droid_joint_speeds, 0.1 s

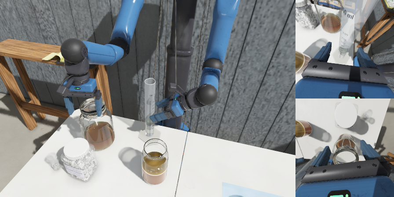R joints 0 44 75 1 -112 167, 679 -216 234, 11 2 -99, 22 -98 1, 94. L joints -3 15 92 55 -97 105, 522 11 158, 0 -82 -58, -100 0 0, 80. Torso joints 819. Camera 1124 156 710, -75 -23 -62, -29 96 0

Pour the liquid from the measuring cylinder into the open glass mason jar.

[0.00, 0.00, 0.00, 0.00, 0.00, 0.00, 0.00, -0.19, -0.01, -0.20, -0.05, 0.27, -0.06, 0.15, 0.000]
